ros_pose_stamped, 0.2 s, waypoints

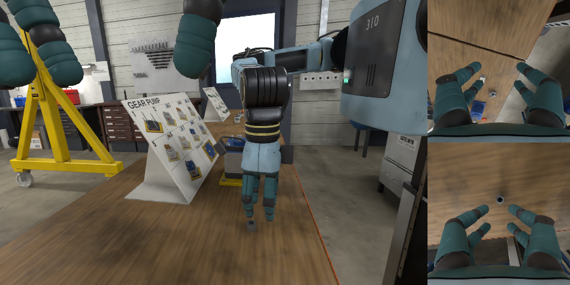R 305 110 62, -1 0 -100, -15 -99 0, 31, tips 18 -24 130, 19 23 130, -19 23 131, -19 -23 131. L 380 376 310, 0 0 -100, -96 -27 0, 57, tips 18 37 131, 19 -36 131, -19 -37 131, -19 37 131. Base. Camera 311 475 294, 21 -94 -27, -98 -21 -5
right_pose: {position: {x: 0.3046, y: 0.1102, z: 0.0618}, orientation: {x: -0.997, y: 0.074, z: 0.003, w: 0.002}}
right_gripper: {position: 0.0308}
right_thumb: {thumb_x: 0.0184, thumb_y: -0.0236, thumb_z: 0.1305}
right_index: {index_x: 0.0186, index_y: 0.0235, index_z: 0.1305}
right_middle: {middle_x: -0.0186, middle_y: 0.0232, middle_z: 0.1310}
right_ring: {ring_x: -0.0186, ring_y: -0.0229, ring_z: 0.1308}
left_pose: {position: {x: 0.3795, y: 0.3765, z: 0.3100}, orientation: {x: 0.797, y: -0.603, z: -0.001, w: 0.000}}
left_gripper: {position: 0.0571}
left_thumb: {thumb_x: 0.0183, thumb_y: 0.0368, thumb_z: 0.1308}
left_index: {index_x: 0.0186, index_y: -0.0365, index_z: 0.1311}
left_middle: {middle_x: -0.0186, middle_y: -0.0367, middle_z: 0.1313}
left_ring: {ring_x: -0.0186, ring_y: 0.0365, ring_z: 0.1312}
base: {forward: 0.0000, left: 0.0000, turn_left: 0.000}

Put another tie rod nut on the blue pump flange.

right_pose: {position: {x: 0.3055, y: 0.1087, z: 0.0503}, orientation: {x: -0.997, y: 0.076, z: 0.001, w: 0.000}}
right_thumb: {thumb_x: 0.0182, thumb_y: -0.0239, thumb_z: 0.1305}
right_index: {index_x: 0.0186, index_y: 0.0237, index_z: 0.1305}
right_middle: {middle_x: -0.0186, middle_y: 0.0227, middle_z: 0.1309}
right_ring: {ring_x: -0.0186, ring_y: -0.0224, ring_z: 0.1308}
left_pose: {position: {x: 0.3796, y: 0.3764, z: 0.3100}, orientation: {x: 0.797, y: -0.603, z: -0.001, w: 0.000}}
left_gripper: {position: 0.0582}
left_thumb: {thumb_x: 0.0183, thumb_y: 0.0373, thumb_z: 0.1308}
left_index: {index_x: 0.0186, index_y: -0.0366, index_z: 0.1311}
left_ring: {ring_x: -0.0186, ring_y: 0.0367, ring_z: 0.1312}
base: {forward: 0.0000, left: 0.0001, turn_left: 0.000}
